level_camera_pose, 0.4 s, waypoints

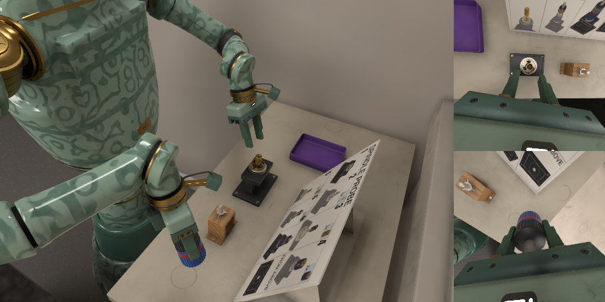R -68 564 359, 22 97 -10, 40 -18 -90, 52. L 84 574 695, 25 94 -22, -65 -1 -76, 38. Base. Camera 755, 1 67 75, 100 -1 0
R483641340522597490540482410052 L521644424525594478435499424038 B500500500

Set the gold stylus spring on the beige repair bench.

R480641334523597488538480409041 L521648422525594477435499424038
